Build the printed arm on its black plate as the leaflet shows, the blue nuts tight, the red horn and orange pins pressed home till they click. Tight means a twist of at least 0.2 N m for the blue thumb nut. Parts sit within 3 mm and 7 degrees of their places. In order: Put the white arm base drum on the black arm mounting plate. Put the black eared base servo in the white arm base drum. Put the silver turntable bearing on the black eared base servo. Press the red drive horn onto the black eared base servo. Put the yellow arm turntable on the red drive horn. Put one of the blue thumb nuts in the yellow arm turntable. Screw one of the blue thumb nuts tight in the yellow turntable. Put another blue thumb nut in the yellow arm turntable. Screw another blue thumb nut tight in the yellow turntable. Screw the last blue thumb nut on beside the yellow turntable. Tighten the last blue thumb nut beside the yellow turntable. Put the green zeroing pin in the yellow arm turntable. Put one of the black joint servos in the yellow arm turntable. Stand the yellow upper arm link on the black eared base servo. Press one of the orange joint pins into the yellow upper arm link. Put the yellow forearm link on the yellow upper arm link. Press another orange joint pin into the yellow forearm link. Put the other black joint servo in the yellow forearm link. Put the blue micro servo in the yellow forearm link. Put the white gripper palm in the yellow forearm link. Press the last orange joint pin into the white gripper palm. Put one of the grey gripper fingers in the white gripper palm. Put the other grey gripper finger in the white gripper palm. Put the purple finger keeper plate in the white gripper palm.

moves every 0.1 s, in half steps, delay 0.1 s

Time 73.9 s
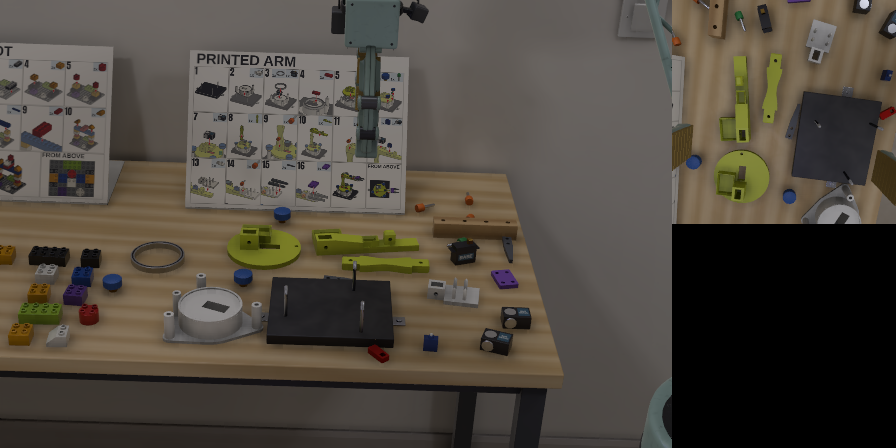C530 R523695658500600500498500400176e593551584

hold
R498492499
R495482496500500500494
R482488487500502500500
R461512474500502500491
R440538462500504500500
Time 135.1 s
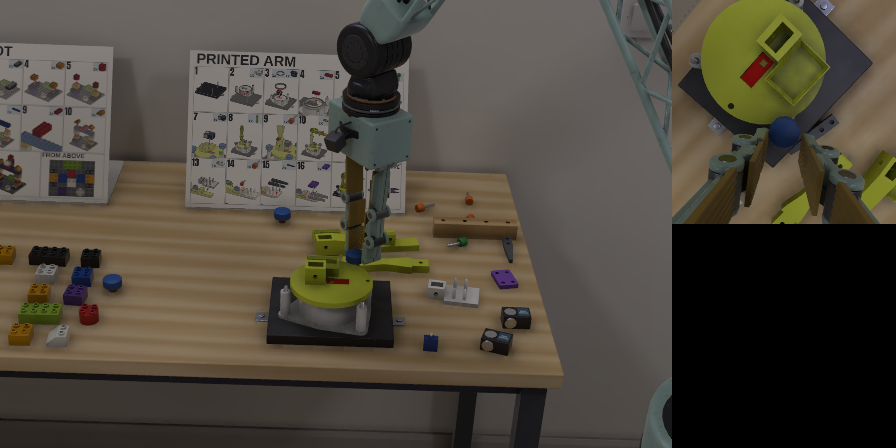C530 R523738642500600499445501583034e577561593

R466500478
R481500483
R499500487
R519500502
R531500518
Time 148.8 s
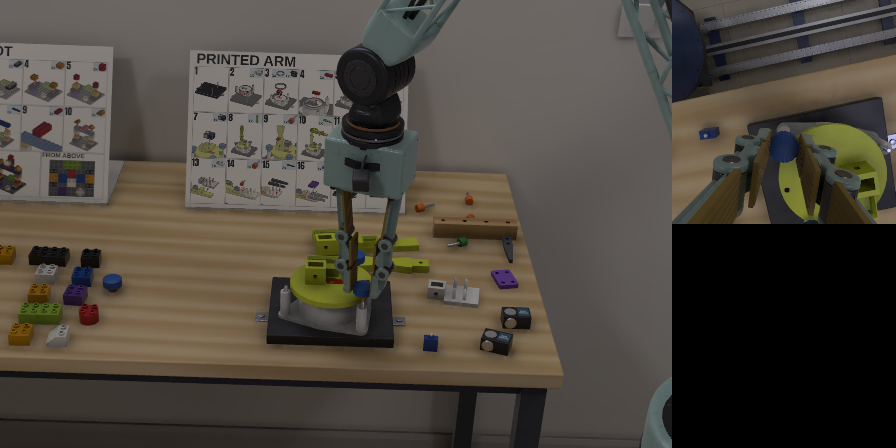C530 R522734609500600500407500536030e579552572

R499506502
R500506500
R500508500
R500508500
R500508500
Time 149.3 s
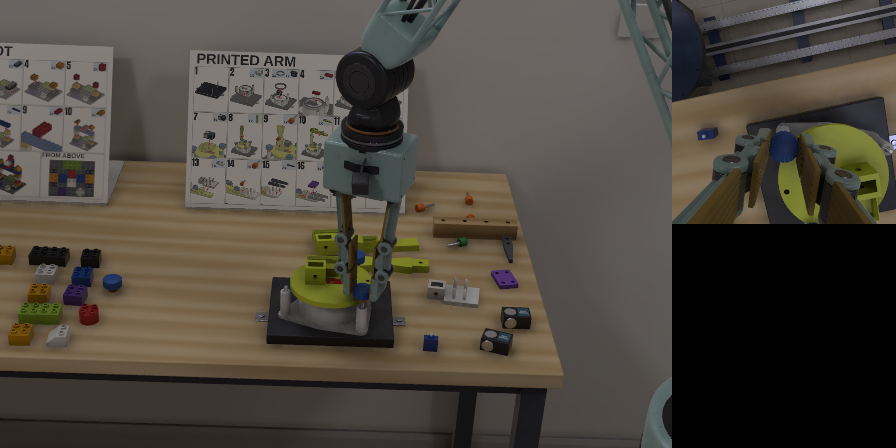C530 R522736610500600500407500536030e578553573

R500506500
R500506500
R500502500500506500500
R500504500500534500500
R500504500500564500500
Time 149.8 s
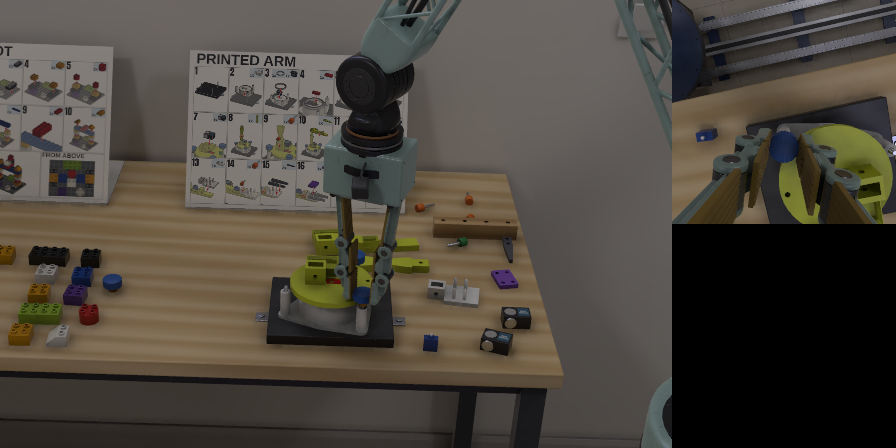C530 R522737609500600500407500537030e577554574

R500504500500578500500
R500504500500574500500
R500504500500546500500
hold
hold
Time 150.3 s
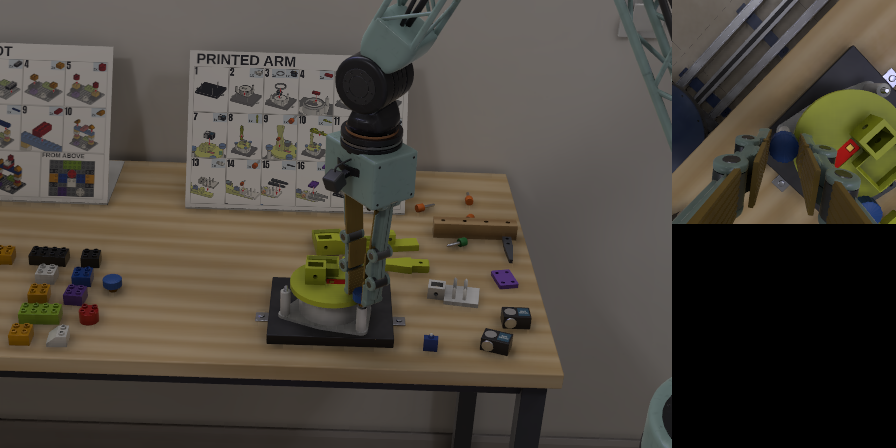C530 R522737610500600500443500582030e577554574

hold
R500504500500502500510
R500504500500502500504
hold
hold
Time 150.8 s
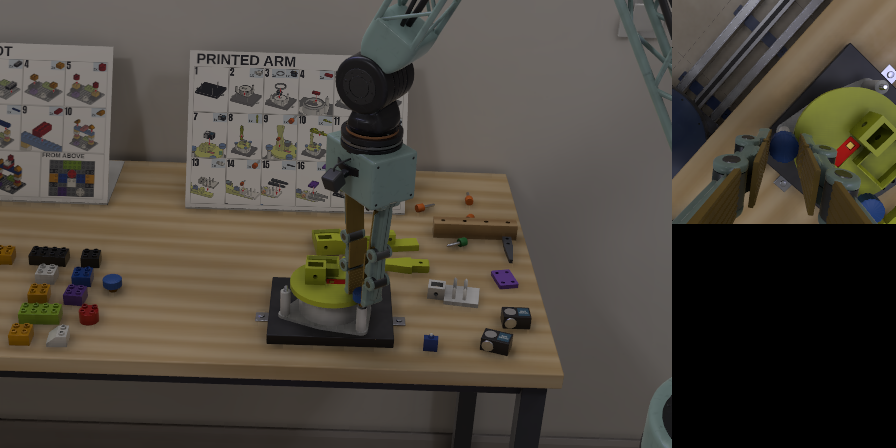C530 R522737609500600500444500583031e577554574

R491500496
R474498489
R473500486
R489500484
R511500496
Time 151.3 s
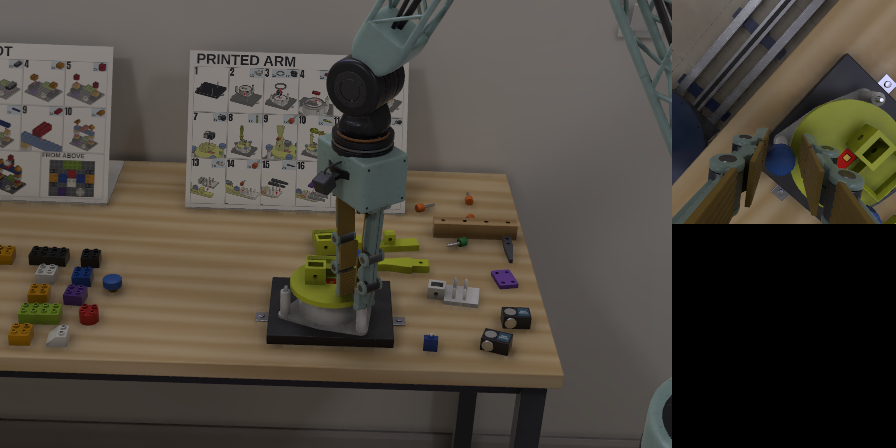C530 R519737608500600500444500583034e575555573

R526500510
R537500521498500499500
R538500523
R528500521
R511500516
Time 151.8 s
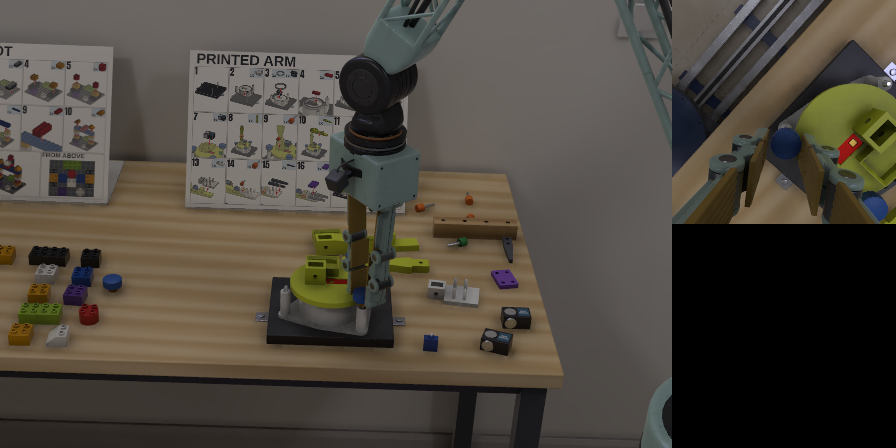C530 R525737610500600500444500583034e578554575

R491500505
R475500491
R465500480
R460500478
R471500481
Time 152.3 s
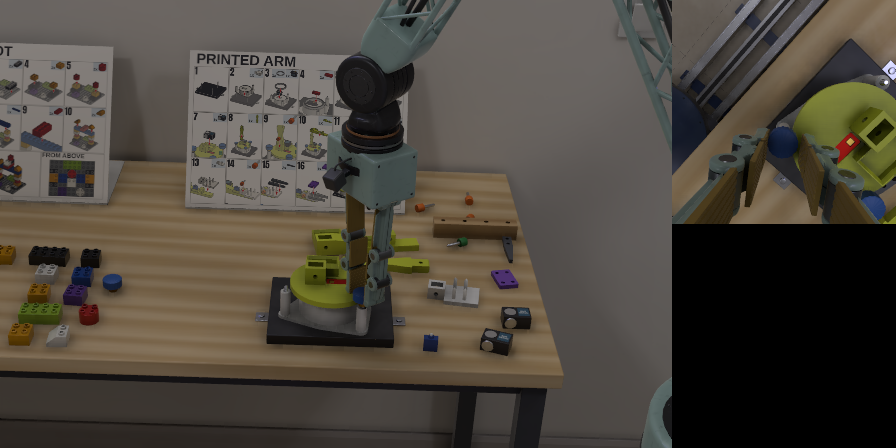C530 R522737610501600500444501583035e576555575

R489500484
R510500493
R525500509
R535500520
R540500524
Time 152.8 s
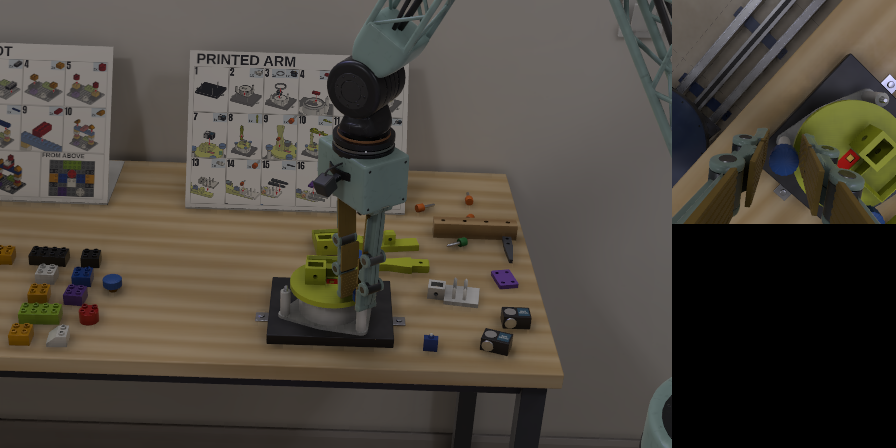C530 R521737608501600500444500583035e575554573

R528500521
R511500516
R489500504
R475500491
R465500480
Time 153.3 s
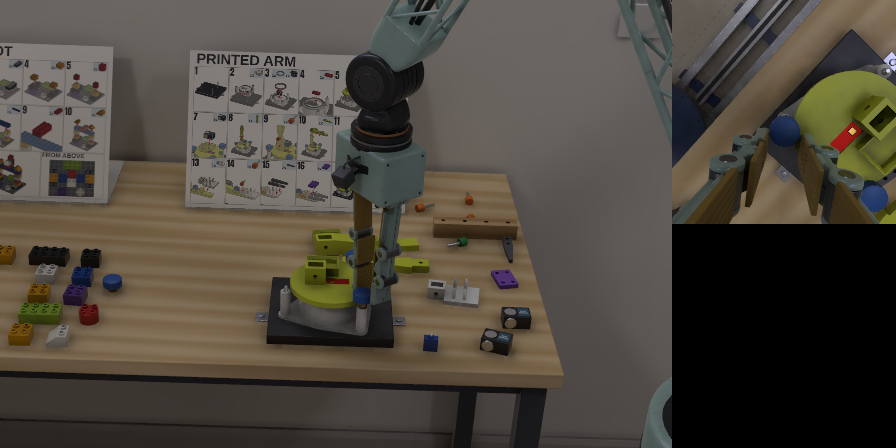C530 R525738612500600499444500583034e578554576

R460500478
R470500480
R489500484
R510500493
R525500509
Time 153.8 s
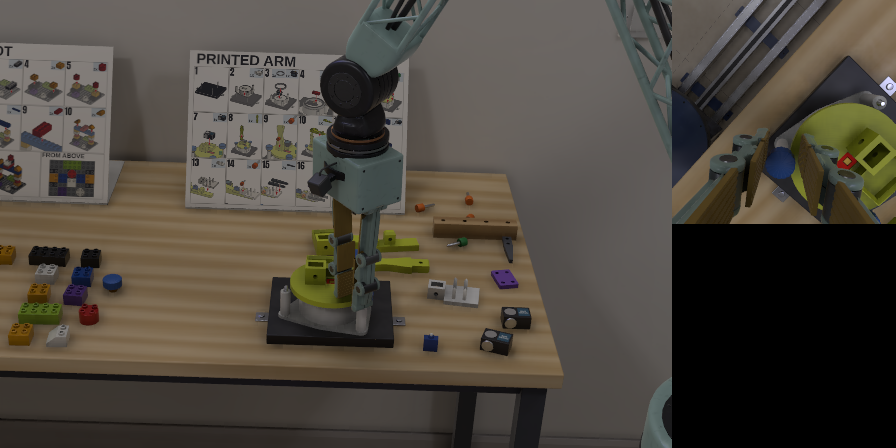C530 R519738607502600500444501583034e574555573

R535500520
R540500524
R528500521
R511500516
R491500505
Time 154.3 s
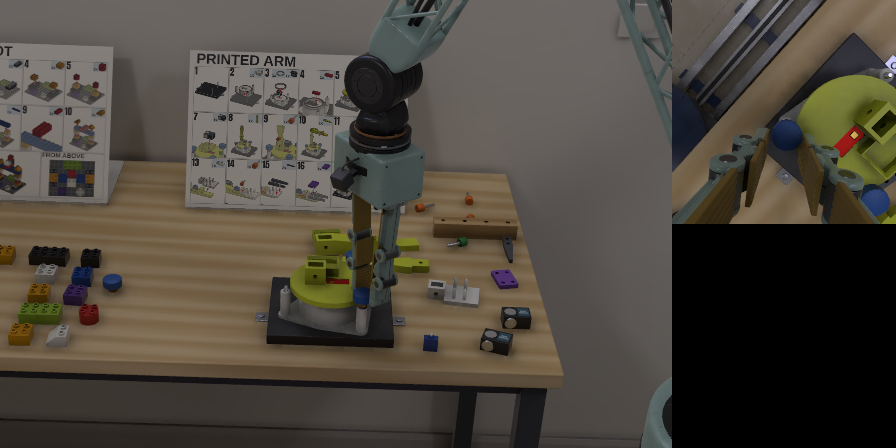C530 R526738612500600500444500583034e579554575

R475500491
R465500480
R460500476
R470500478
R489500484
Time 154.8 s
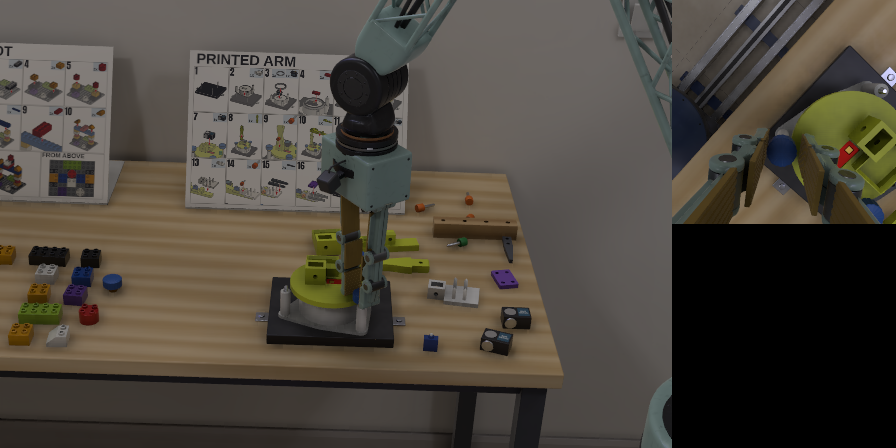C530 R520738609501600500444501583034e575555574

R509500495
R526500510
R535500520
R538500523
R528500521
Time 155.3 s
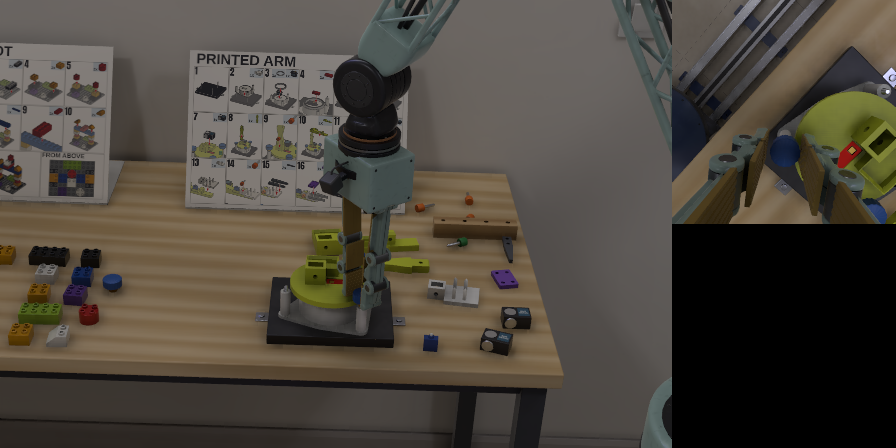C530 R523738609500600500444500583034e577554574

R511500516
R489500504
R474500490
R465500480
R462500477
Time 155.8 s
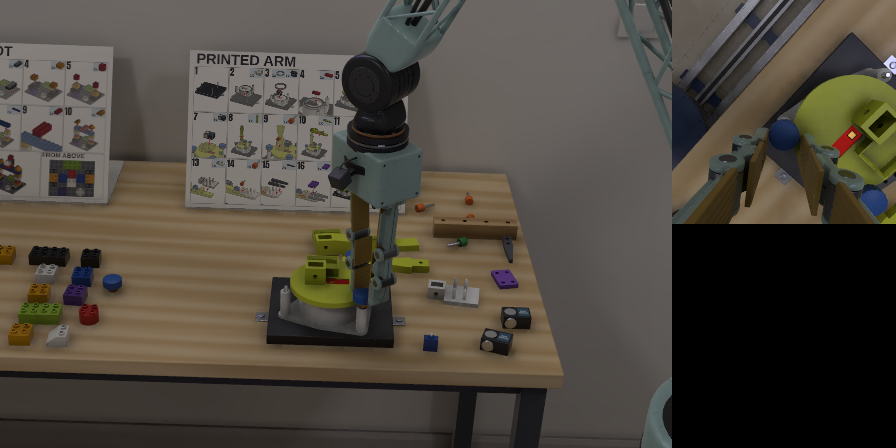C530 R524738611501600499444501583034e577554575

R472500479
R488500484
R509500495
R526500511
R535500520
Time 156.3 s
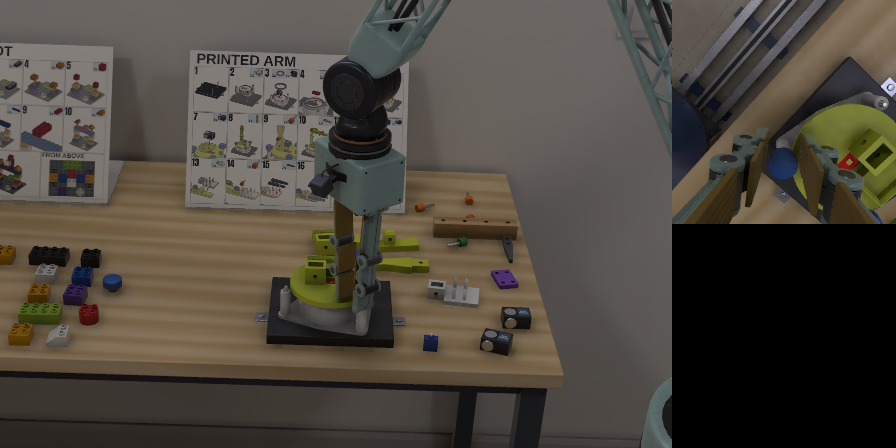C530 R519738607501600501444500583034e574555573

R539500522
R528500521
R511500516
R491500505
R478500486
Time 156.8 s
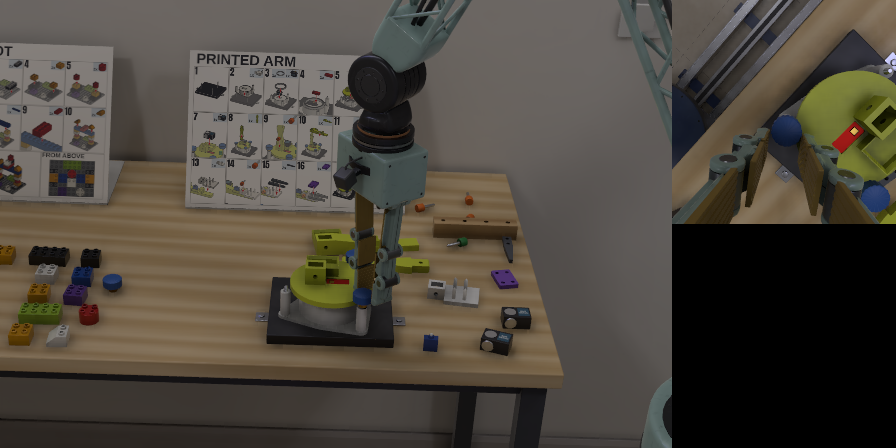C530 R526738612499600500444500583034e579554576

R476500480
R486500487
hold
hold
hold
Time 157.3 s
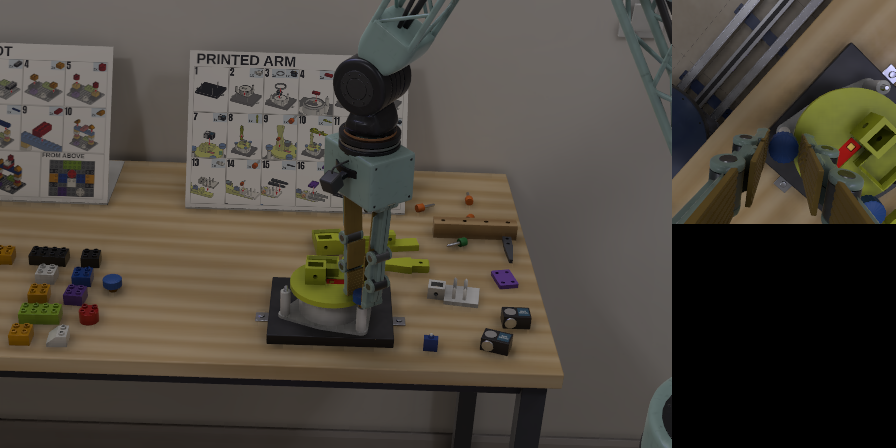C530 R522738609501600500444500583034e576554574

R484500493
R471500487
R481500485
R500500489
R519500502
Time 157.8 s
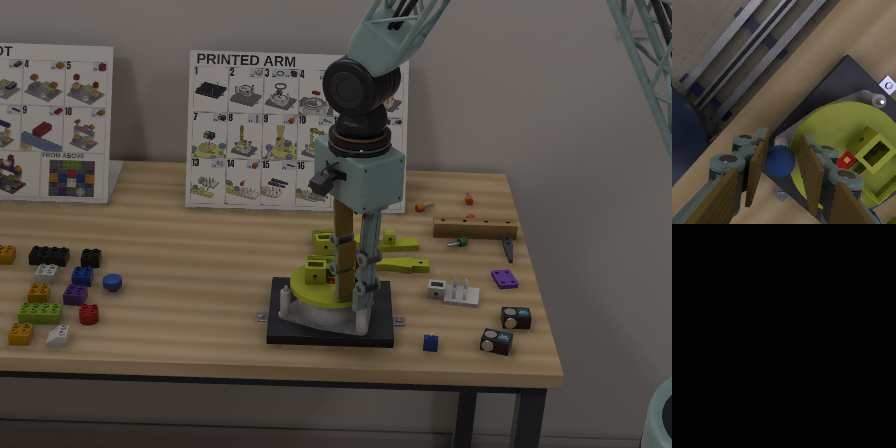C530 R519738607501600500444501583034e574555573

R530500516
R539500522
R536500523
R520500520
R500500511
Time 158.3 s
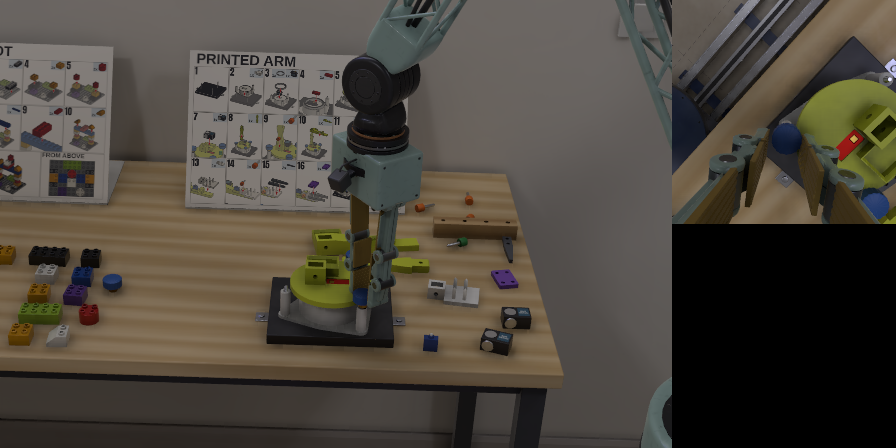C530 R525738611500600500444500583034e578554575

R482502496
R470500484
R461500478
R464500477
R480500482
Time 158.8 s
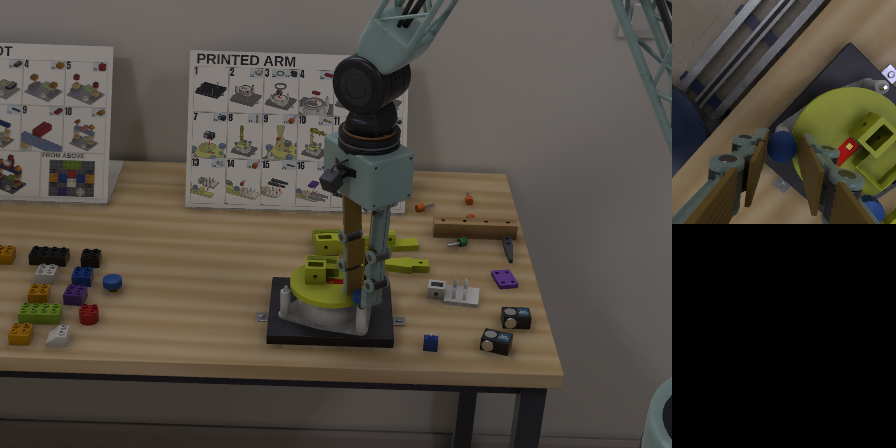C530 R521738609501600500444501583035e575555574

R499500488
R519500502
R530500516
R538500523
R536500523
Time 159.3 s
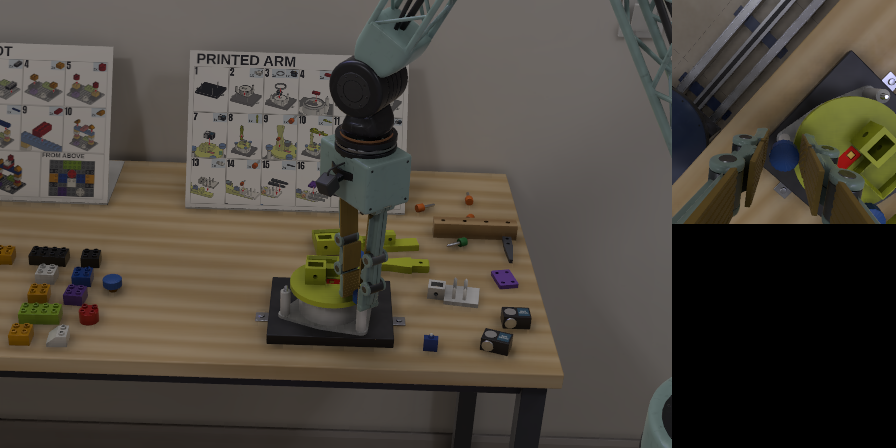C530 R522738608500600500444500583034e576554573

R520500518
R501500512
R481500498
R470500484
R461500478
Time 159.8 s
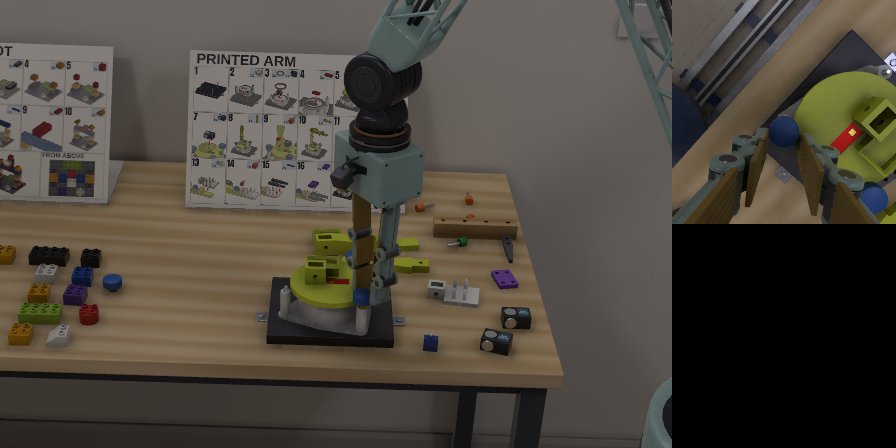C530 R525738612500600499444501583034e578554576

R464500477
R480500480
R499500488
R519500502
R530500516
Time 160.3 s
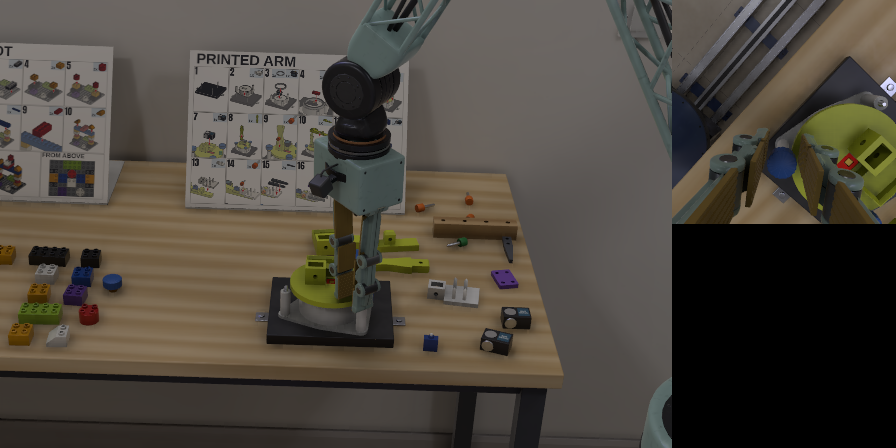C530 R519738607501600500444500583034e574555573

R539500522
R536500523
R520500520
R500500511
R481500498
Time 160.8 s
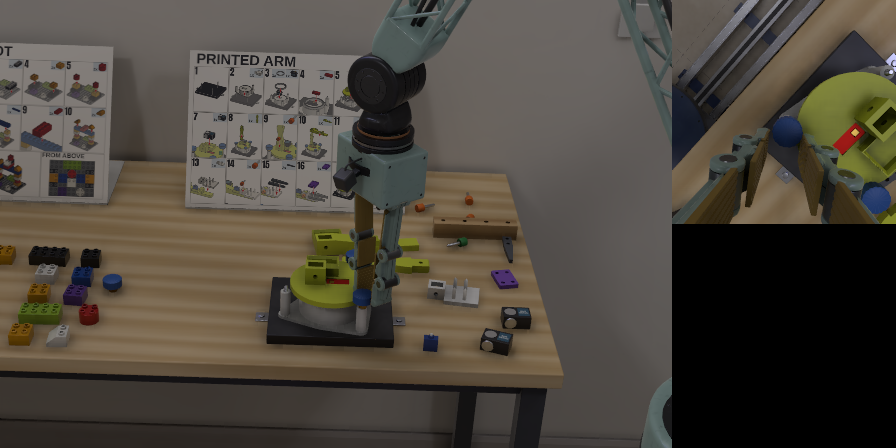C530 R526738612499600500444500583034e579554576

R470500484
R461500478
R464500477
R480500480
R497500488
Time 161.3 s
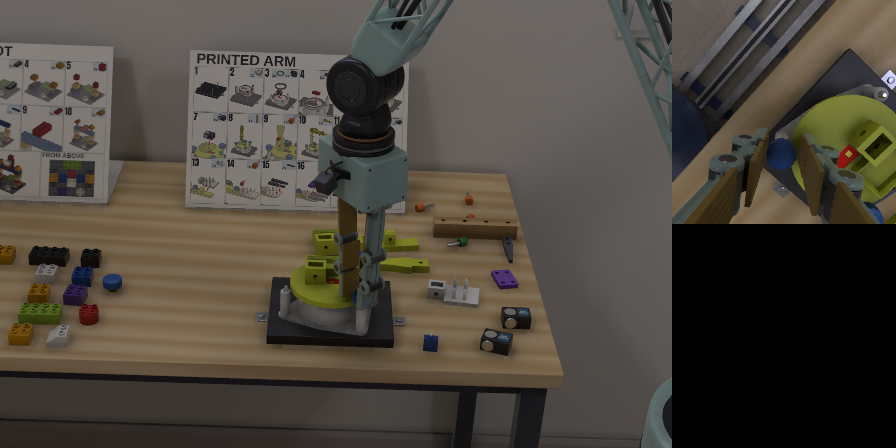C530 R520738608501600500444501583034e574555574

R516500503
R529500518
R540500522
R536500523
R520500520
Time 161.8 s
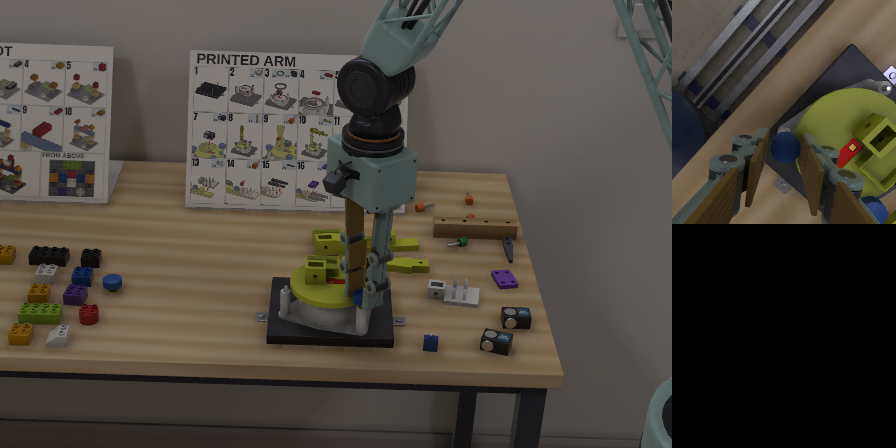C530 R524738610500600500444500583034e577554574

R501500512
R483500494
R476500480
R481500483
hold
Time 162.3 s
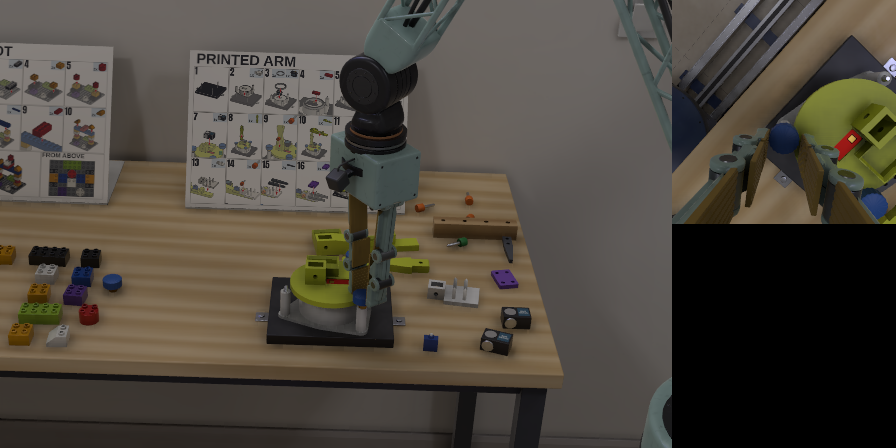C530 R523738610501600500444500583034e577554575

hold
R500500500499500502483
R500500500
hold
hold
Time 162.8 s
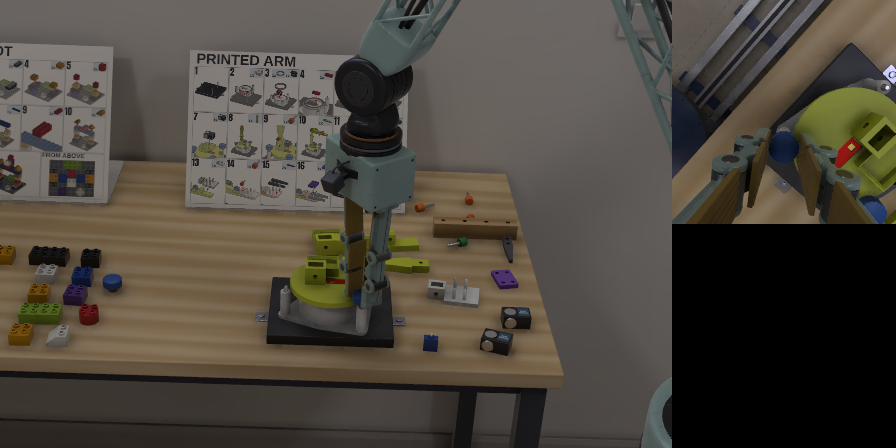C530 R522738609500600500444500583030e576554574

hold
hold
R500500500500532500500
R500500500500566500500
R500500500500576500500
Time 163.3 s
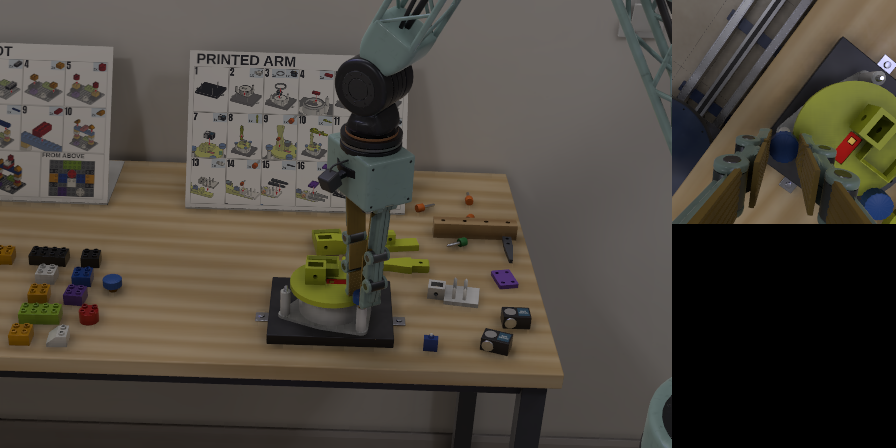C530 R522738609500600500459500591029e576554574

R500500500500576500500
R500500500500578500500
R500500500500574500500
R500500500500548500500
hold
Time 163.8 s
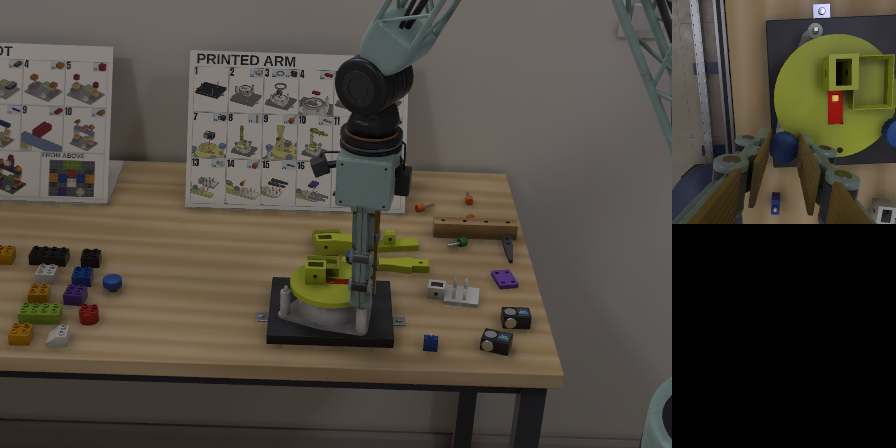C530 R522738610500600500524500597029e576554574

hold
hold
R500500500500504500510
hold
hold
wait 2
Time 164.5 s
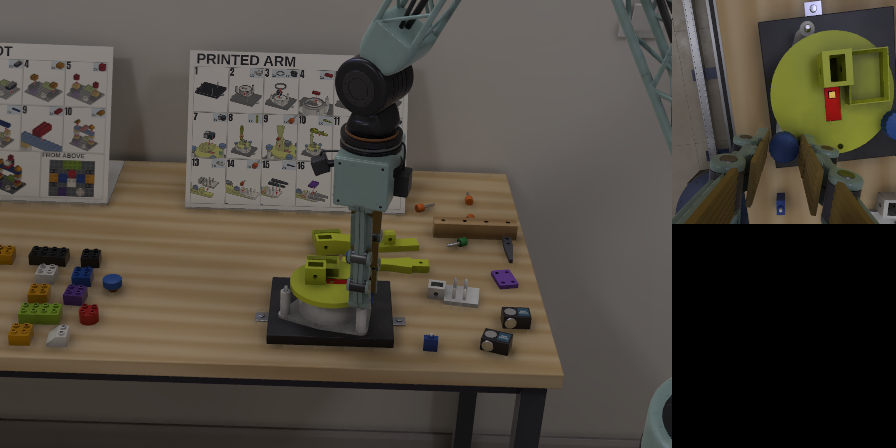C530 R522738610500600500527500596039e576554574

hold
hold
hold
R500484500
R497466501500498500500
R482448505500484500500
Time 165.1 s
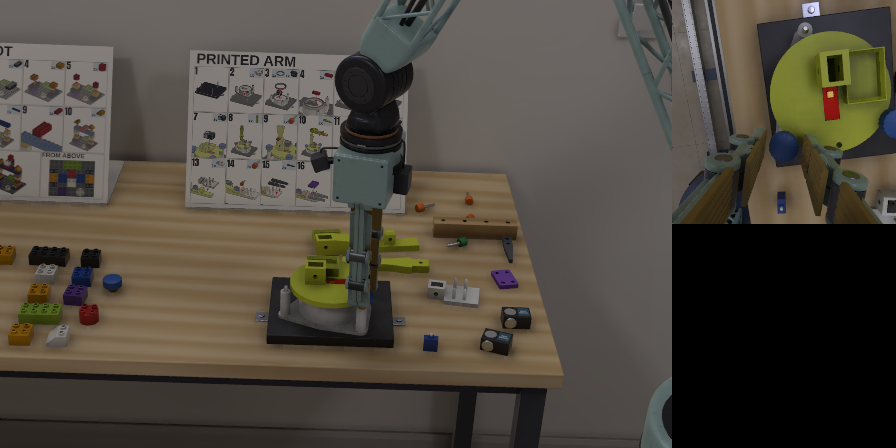C530 R522736610500600500528500596039e577554574

R465446510500466500500
R444464517499446497500
R429490521499432497500
R421508526498428499500
R421510524499426502500
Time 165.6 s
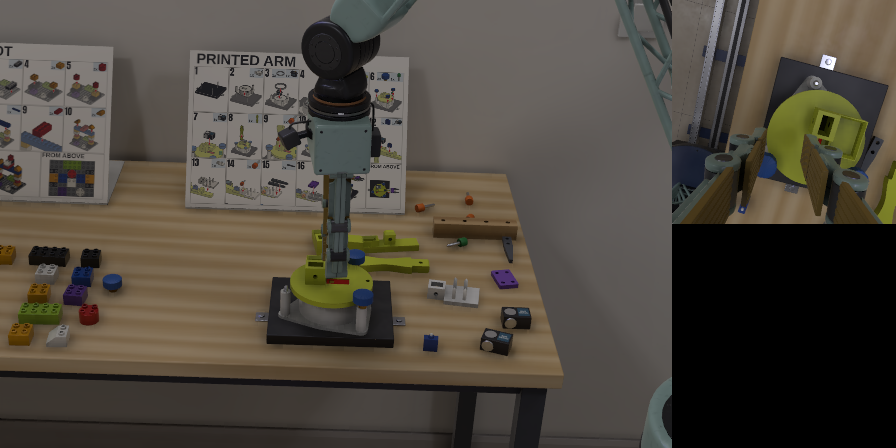C530 R509727614501600500483501599039e577553572

R421512524501426503500
R421512524501426503500
R421510524500426504500
R421510524500426504503
R422512522501426503500
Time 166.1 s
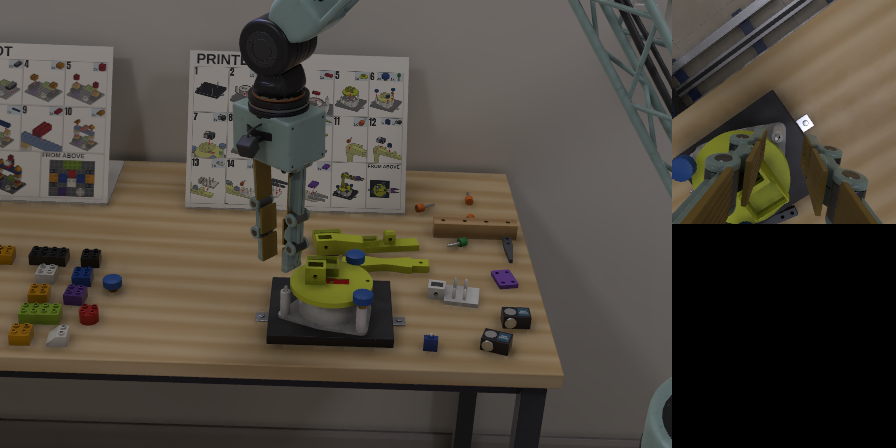C530 R488729621501600499423502564040e562563578

R424512523501426503500
R423510525500428504500
R423510525500428504500
R421512524500428504500
R421512524500428504500
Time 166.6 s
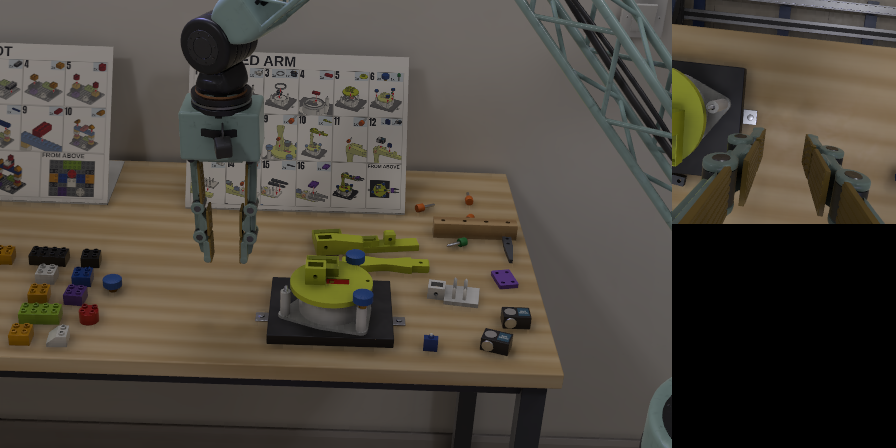C530 R466732628502600499400502498043e549574583

R421510524500426504500
R421510524502426505500
R421510524502428505500
R423512525502428505500
R423512525501428503500
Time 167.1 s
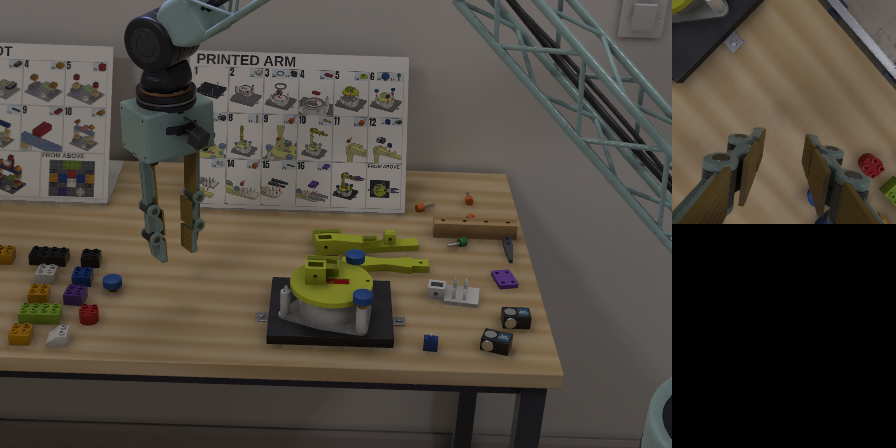C530 R445734634501600499425500433043e535588587

R423512525501428503503
R421514524500428504500
R427520522502430505500
R437538518502442505500
R452556514502456505500
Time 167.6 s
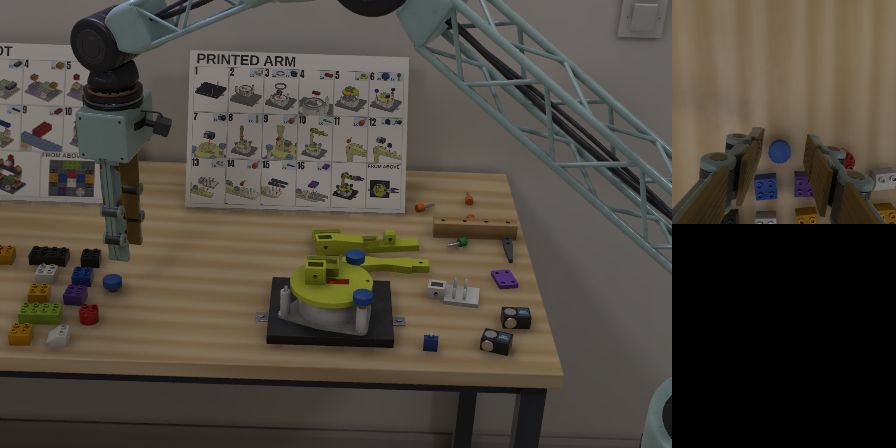C530 R425738641502600499484499401046e522607592

R472556509502476505500
R490540502
R500520500501500503500
hold
hold
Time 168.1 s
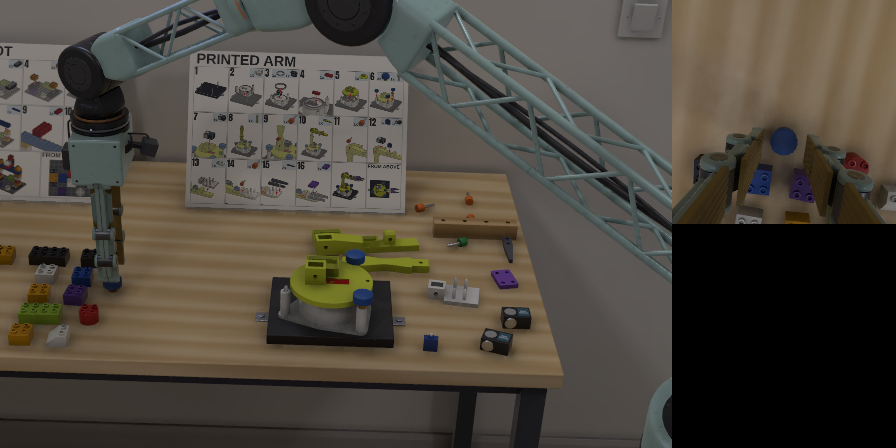C530 R420749643501600499500499400046e516617594

hold
hold
R500512500
R498522499
R498528499500498500500
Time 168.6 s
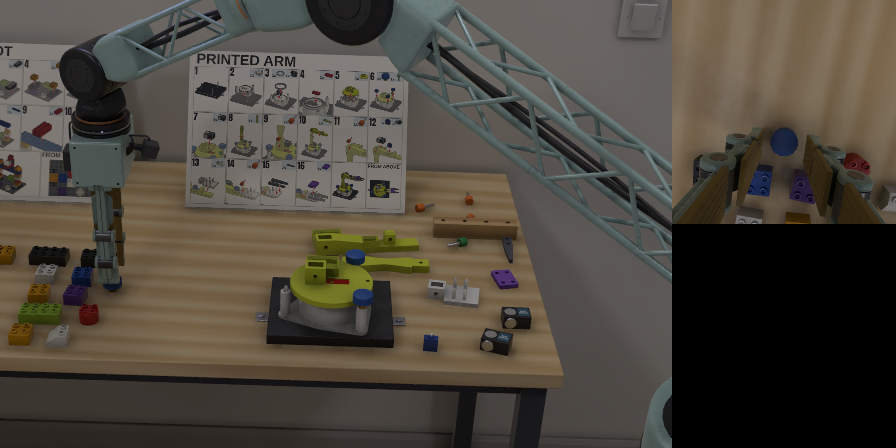C530 R420750643500600500500500400046e516617595

R500522500
R500512500
hold
hold
R500500500500500500472
R500500500
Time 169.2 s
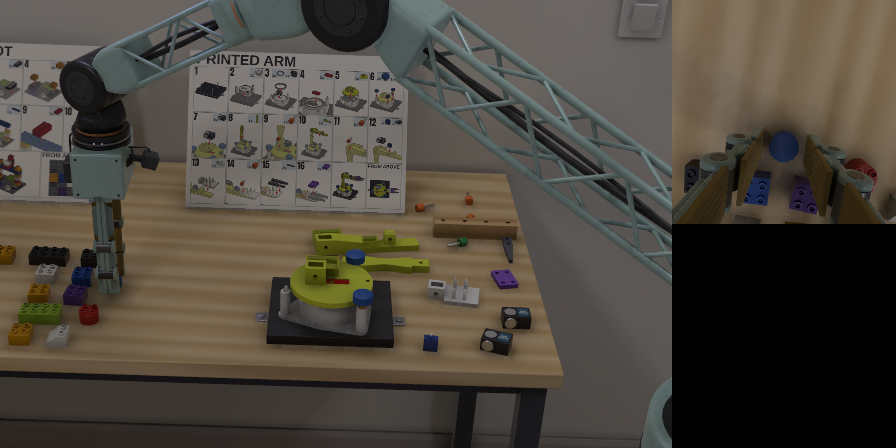C530 R420754642500600500501500400046e515619595

hold
hold
hold
hold
hold
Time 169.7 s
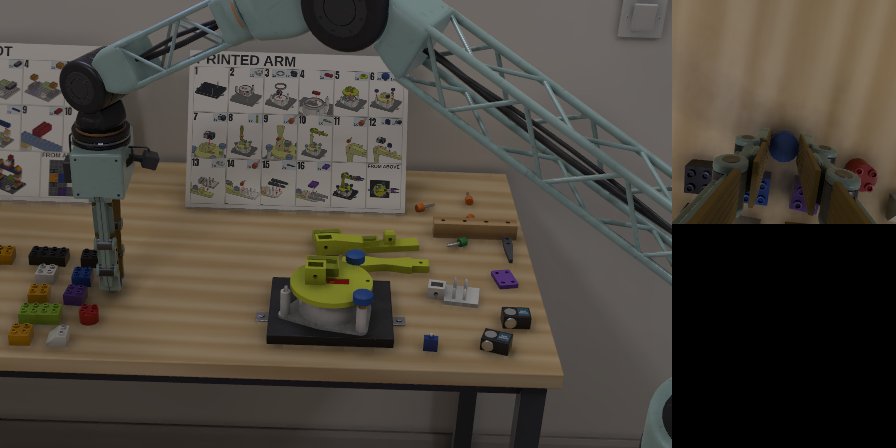C530 R420754642500600500501500400030e515619595

hold
R500484500
R505466498
R527452493500490500500
R555452485500478500500
R581458475500468500500
